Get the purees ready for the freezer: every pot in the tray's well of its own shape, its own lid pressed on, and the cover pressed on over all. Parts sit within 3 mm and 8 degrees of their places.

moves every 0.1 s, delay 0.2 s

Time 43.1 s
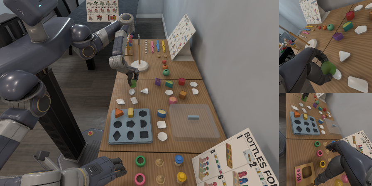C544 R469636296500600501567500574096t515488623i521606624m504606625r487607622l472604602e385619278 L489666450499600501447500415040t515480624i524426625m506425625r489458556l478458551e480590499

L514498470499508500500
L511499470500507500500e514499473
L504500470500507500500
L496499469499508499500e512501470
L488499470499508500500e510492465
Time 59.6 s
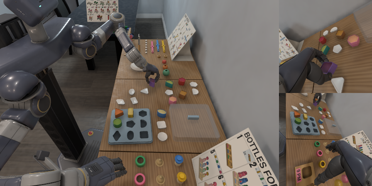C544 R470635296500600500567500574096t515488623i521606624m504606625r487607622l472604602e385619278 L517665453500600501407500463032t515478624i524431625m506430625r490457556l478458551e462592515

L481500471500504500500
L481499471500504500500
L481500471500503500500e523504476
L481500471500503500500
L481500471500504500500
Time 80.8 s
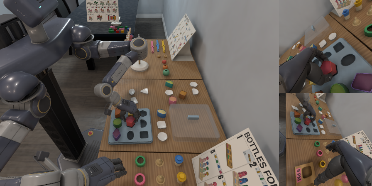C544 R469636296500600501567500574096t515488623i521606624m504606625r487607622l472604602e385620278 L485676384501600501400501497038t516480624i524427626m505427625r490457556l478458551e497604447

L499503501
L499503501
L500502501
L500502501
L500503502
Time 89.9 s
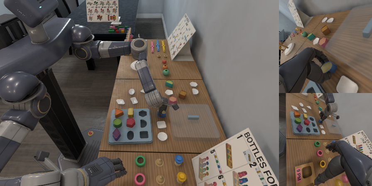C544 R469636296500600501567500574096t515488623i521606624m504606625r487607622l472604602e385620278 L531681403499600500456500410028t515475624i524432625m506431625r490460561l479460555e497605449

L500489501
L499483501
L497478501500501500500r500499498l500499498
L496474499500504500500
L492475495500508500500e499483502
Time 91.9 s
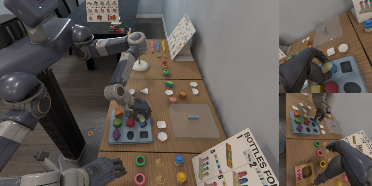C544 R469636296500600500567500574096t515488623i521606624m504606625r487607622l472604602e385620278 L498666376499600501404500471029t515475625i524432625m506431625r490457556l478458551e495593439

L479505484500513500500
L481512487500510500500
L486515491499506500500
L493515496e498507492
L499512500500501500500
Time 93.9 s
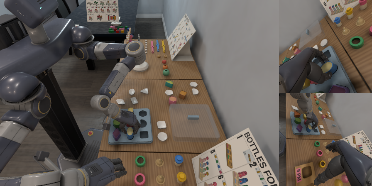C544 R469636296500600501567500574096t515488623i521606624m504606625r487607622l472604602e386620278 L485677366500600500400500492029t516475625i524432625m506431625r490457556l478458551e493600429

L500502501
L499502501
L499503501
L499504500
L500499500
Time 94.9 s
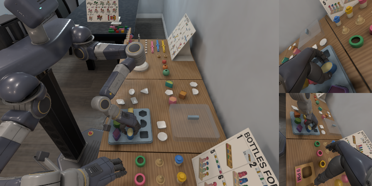C544 R469636296500600501567500574096t515488623i521606624m504606625r487607622l472604602e386620278 L485678366500600500400500492029t516475625i524432625m506431625r490457556l478458551e493601429

hold
L499500501499501500500
L499501501
L499502501499502500500
L499502501t501482495m499507498
L499502502
L499502501
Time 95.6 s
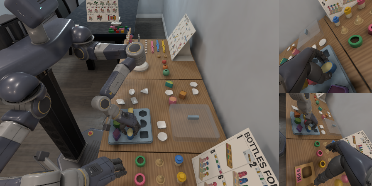C544 R469636296500600500567500574096t515488623i521606624m504606625r487607622l472604602e386620278 L485679366500600499400500495029t516475625i524432625m506431624r490457556l478458551e494601430

hold
L500500501
L500500501
hold
L499500501
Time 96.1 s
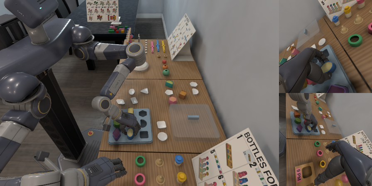C544 R469636296500600501567500574096t515488623i521606624m504606625r487607622l472604602e386620278 L485680366500600499400500495029t515475624i524432625m506431625r490457556l478458551e494602430

L499501501
hold
L499501501
hold
L499499501
hold
L500500501
hold
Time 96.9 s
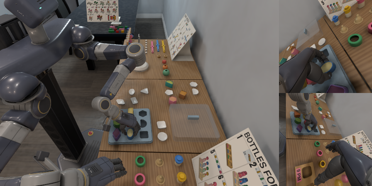C544 R469636296500600501567500574096t515488623i521606624m504606625r487607622l472604602e386620278 L485680366500600499400500495028t515475624i524432625m506431625r490457556l478458551e494602430

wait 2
Lt501484496
Lt501492498i499505499m500503499
Lt500501500i500499500m500499500
Lt500501500i500498500m500498500
Lt500502500i500497500m500497500
Lt500503500i500496500m500496500
Lt500505500i500495500m500495500r500502502l500501502
Lt500504500m500498500r500501504l500501503
Lt500502500r500502507l501503504
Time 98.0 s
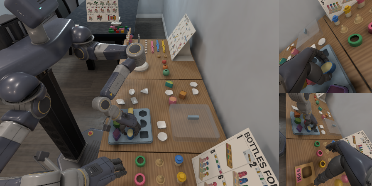C544 R469636296500600501567500574096t515488623i521606624m504606625r487607622l472604602e386620278 L485680366500600499400500495036t515478625i524428626m506427625r490457556l478458551e494602430

Ll501501505
Lr500500504
Li500501500r500500502l500500503
Lr500500502
Ll500500502
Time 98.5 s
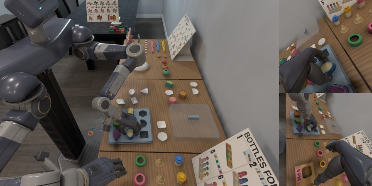C544 R469636296500600501567500574096t515488623i521606624m504606625r487607622l472604602e386620278 L485680366500600499400500495041t515481625i524425626m506426625r490459564l479461557e494602430

Lr500500502
hold
L499496502r500501501
L499492502
L499486502
L499479502
L505475505500501501500
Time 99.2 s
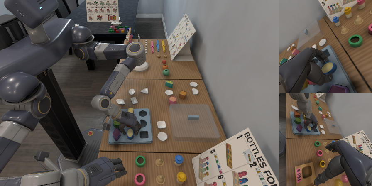C544 R469636296500600501567500574096t515488623i521606624m504606625r487607622l472604602e386620278 L485677366500600499400500495041t515481625i524426626m506426625r490460566l478461559e494601431

L513474511500503500500i500499500m501499501e504481522
L520479518500505500500t500508500i500491500m501491501
L525488523500506500500m500491500
L528496527500507500500e504491542
L529498527500507500500
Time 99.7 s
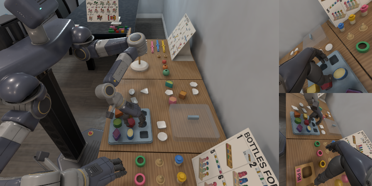C544 R469636296500600501567500574096t515488623i521606624m504606625r487607622l472604602e386620278 L492666372500600499400500500049t515485625i524421626m507421626r490460566l478461559e495594440

L529499526500506500500
L528499525500506500500
L528499526500507499500e494494538
L528499527500507499500
L528499527500506500500
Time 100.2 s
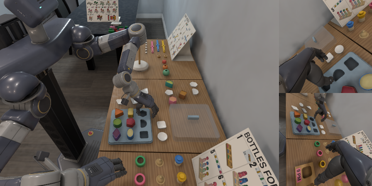C544 R469636296500600501567500574096t515488623i521606624m504606625r487607622l472604602e385620278 L509665388500600500401500515058t515489625i524417626m506416625r490460566l478461559e494590468

L529499528500506500500e489498533
L528499527500506500500
L527499527500506500500
L528500526500506500500e488500525
L529500526500506500500
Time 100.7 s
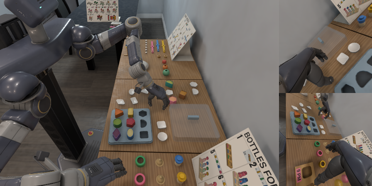C544 R469636296500600501567500574096t515488623i521606624m504606625r487607622l472604602e385620278 L523665401500600500403500525058t515489625i524417626m506416625r490460566l478461559e489589483

L530499526500507499500
L530499526500507499500e491502516
L529500527500506500500
L529500527500506500500
L529499526500507499500e495509510
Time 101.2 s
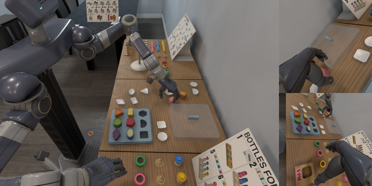C544 R469636296500600500567500574096t515488623i521606624m504606625r487607622l472604602e386620278 L540665416500600501407500537058t515489625i524417626m506416625r490460566l478461559e483589494

L529499526500507499500
L529499527500507500500
L529499527500507500500
L529501526500506499500e503519500
L529505525500506499500
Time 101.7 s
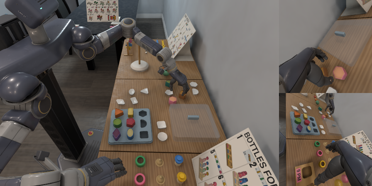C544 R469636296500600500567500574096t515488623i521606624m504606625r487607622l472604602e386620278 L556665430500600500413499549058t515489625i524417626m506416625r490460566l478461559e480596500

L523514519500505499500
L513527512501503500500
L506530506e504519493
L502526503
L499519501500500499500
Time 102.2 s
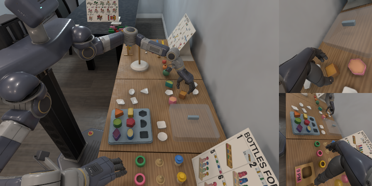C544 R470636296500600500567500574096t515488623i521606624m504606625r487607622l472604602e385620278 L568674441500600501417499556058t515489625i524417626m506416625r490460566l478461559e482608498

L499513501
L499506501
hold
hold
hold
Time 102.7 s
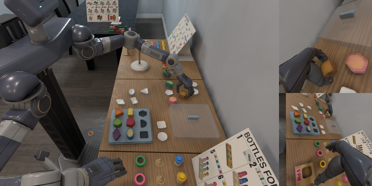C544 R469636296500600500567500574096t515488623i521606624m504606625r487607622l472604602e385620278 L568682441500600501417500556058t515489625i524417626m506416625r490460566l478461559e482614497

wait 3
L499499500
hold
hold
Lt500497500i500501500m500501500
L499498501
Lt500492500i499503500m500503500r500499499l500500499
Lt500495500i500505500m500505500r500499500l501500500
Lt500496500i500505500
L499499500t500496500i500505500m500505500r500500501l500500501
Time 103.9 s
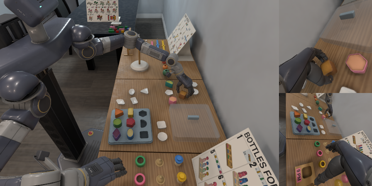C544 R469636296500600500567500574096t515488623i521606624m504606625r487607622l472604602e385620278 L568681441500600501417500556049t515483625i524420626m506419625r490459566l479461559e482614497

Li500505500m500505500
Lt500496500i500505500m500505500
Lt500496500i500506500m500505500
Lt500499500i500502500m500501500
Lt500492498i499504499m500503499r500500498l501500499
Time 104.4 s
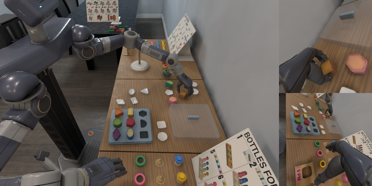C544 R469636296500600500567500574096t515488623i521606624m504606625r487607622l472604602e385620278 L568681441500600501417500556040t515480625i524426626m506426625r490459566l478461560e482614497

Lt501485496i499506498m500505498r500500497l501500497
Lt502481496i499508498m500507498
Lt502483496r500500497l501500497
Li499510499m500508498r500500497l500500498
Ll500500498
Lr500500497l500500498
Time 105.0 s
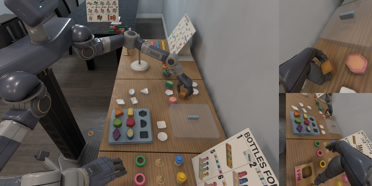C544 R469636296500600500567500574096t515488623i521606624m504606625r487607622l472604602e385620278 L568681441500600501417500556037t515478624i524426625m506426625r490460563l479461556e482614497

hold
L499496501r500499497l500499498
L498491501
L499484501i499509498r500499497l500499498e501489501
L499479501
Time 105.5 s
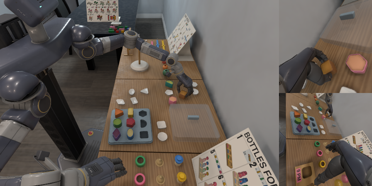C544 R470636296500600500567500574096t515488623i521606624m504606625r487607622l472604602e385620278 L568680441500600501417500556037t515479624i524427626m506426625r490459559l479460553e482613497

L496473498500499500500
L492470493500497500500r500499499l500499499
L486478487500496500500e499477501
L481487481500495500500
L477493477500494500500
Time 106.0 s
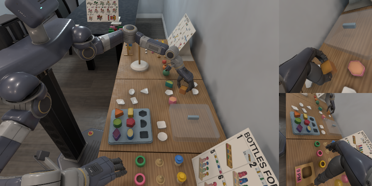C544 R469635296500600500567500574096t515488623i521606624m504606625r487607622l472604602e385620278 L565667438501600501415500553037t515479624i524427626m506426625r490458556l478458551e481602499

L476497475500493500500
L476498474500494501500e504481490
L477498474500494501500
L477499475500494500500
L477499475499493500500
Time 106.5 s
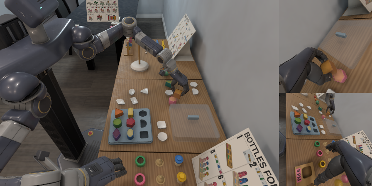C544 R469636296500600500567500574096t515488623i521606624m504606625r487607622l472604602e385620278 L554665425500600501410499543037t515479624i524427626m506426625r490458556l478458551e482593497

L477499475499493500500e507490484
L477499476500494500500
L477499476500494500500
L476500476500494500500e509496480
L476500475500494500500
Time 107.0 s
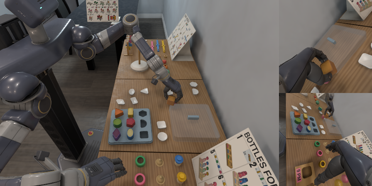C544 R469636296500600500567500574096t515488623i521606624m504606625r487607622l472604602e385620278 L542665411500600501405500532037t515479624i524427626m506426625r490458556l478458551e485587490

L476499475500494501500
L476499475500494501500e509499475
L476499476500493500500
L475499476500493500500
L476499476500494500500e507500471
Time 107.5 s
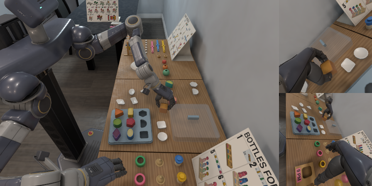C544 R469636296500600500567500574096t515488623i521606624m504606625r487607622l472604602e385620278 L528665395500600501402500519037t515479624i524427626m506426625r490458556l478458551e491585475

L477499476500494500500
L476499477500494500500
L476500477500494500500
L477500476500494500500e502502466
L477500475500494500500
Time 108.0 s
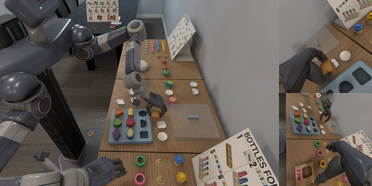C544 R469636296500600500567500574096t515488623i521606624m504606625r487607622l472604602e385620278 L517665383500600501400500508037t515479624i524427626m506427625r490458556l478458551e494586462

L477501476500494500500
L477506478500495500500
L480512482500496500500e497509470
L488516489
L495517495
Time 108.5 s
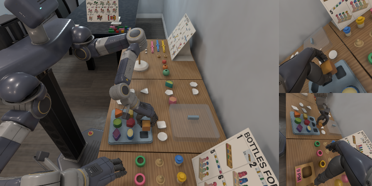C544 R469636296500600500567500574096t515488623i521606624m504606625r487607622l472604602e386620278 L504668368500600501400500497037t515479624i524427626m506427625r490458556l478458551e495590440

L499513500
L499508502
L499503502
hold
hold
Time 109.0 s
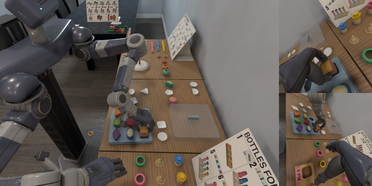C544 R470636296500600500567500574096t515488623i521606624m504606625r487607622l472604602e386620278 L503674367500600501400500496037t515479624i524427626m506427625r490458556l478458551e495594438

L499500501
L500501500
L500502500500500499500
L500503500
L499503501500499499500
L499503501
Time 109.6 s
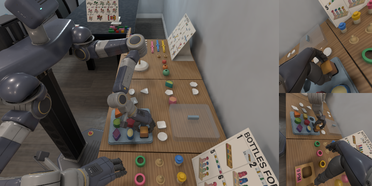C544 R469636296500600501567500574096t515488623i521606624m504606625r487607622l472604602e386620278 L503675366501600501400501497037t515479624i524427626m506427625r490458556l478458551e495595437

L500502501
L500502501
L500503502
L499503502e500499499
L500503501
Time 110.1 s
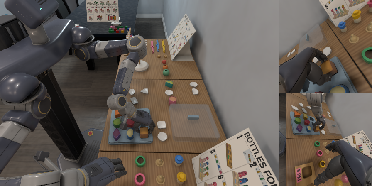C544 R469636296500600501567500574096t515488623i521606624m504606625r487607622l472604602e386620278 L503677366501600501400501496037t515479624i524427626m506427625r490458556l478458551e495596436

L500503500
L499503501
L499502501
L499502501
hold
